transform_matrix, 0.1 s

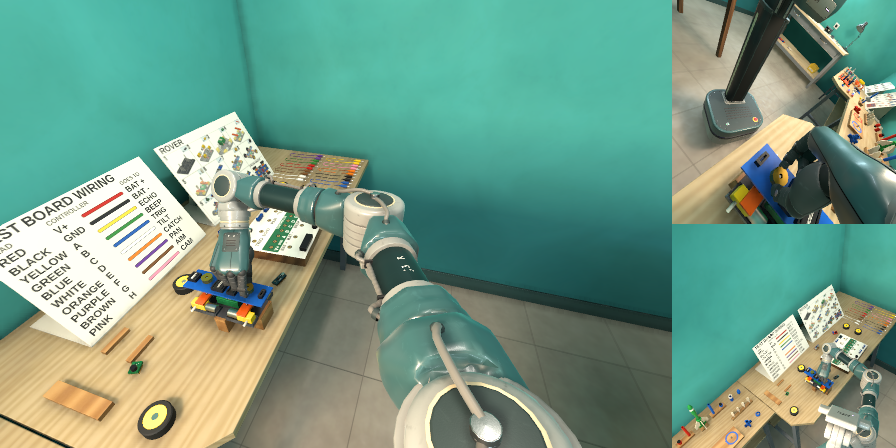R 530 -310 875, 0 0 -100, -60 80 0, 10, tips 14 30 124, 15 63 125, 7 45 63, -10 42 56, -22 42 51. Base. Head -53 37. Camera 106 -75 1381, 48 -64 -60, -80 -60 0
matrix: -0.798 -0.603 -0.004 0.530 -0.603 0.798 -0.001 -0.310 0.004 0.002 -1.000 0.875; gripper: 0.010; thumb: 0.014 0.030 0.124; index: 0.015 0.063 0.125; middle: 0.007 0.045 0.063; ring: -0.010 0.042 0.056; little: -0.022 0.042 0.051
base: 0.000 0.000 0.000
head: -0.931 0.638

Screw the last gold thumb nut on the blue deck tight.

matrix: -0.861 -0.508 -0.006 0.530 -0.508 0.861 0.000 -0.310 0.005 0.003 -1.000 0.875; gripper: 0.000; thumb: 0.020 0.062 0.110; index: 0.021 0.033 0.111; ring: -0.011 0.043 0.056; little: -0.021 0.041 0.052
head: -0.928 0.639
